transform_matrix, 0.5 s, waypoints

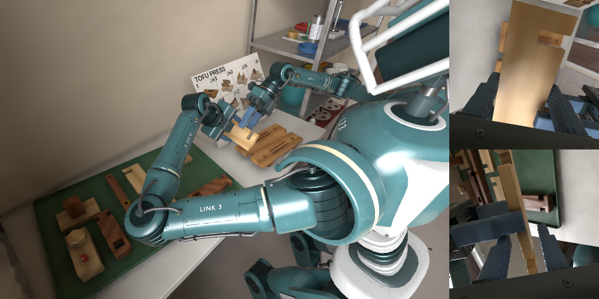R 402 73 1011, -6 71 -71, 6 -70 -71, 34. L 425 101 994, 6 -71 -71, 6 -70 71, 59. Base. Camera -54 525 1448, 59 -48 -64, -61 -79 3
right matrix: 0.997 0.056 -0.057 0.402 0.080 -0.704 0.705 0.073 0.000 -0.708 -0.707 1.011; gripper: 0.034
left matrix: 0.997 0.060 0.058 0.425 0.083 -0.703 -0.706 0.101 -0.002 0.709 -0.706 0.994; gripper: 0.059
base: 0.000 0.000 0.000

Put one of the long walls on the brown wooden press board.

right matrix: 0.997 0.057 -0.055 0.400 0.079 -0.704 0.706 0.090 0.001 -0.708 -0.707 0.994
left matrix: 0.997 0.060 0.058 0.425 0.083 -0.702 -0.707 0.101 -0.002 0.709 -0.705 0.994; gripper: 0.049
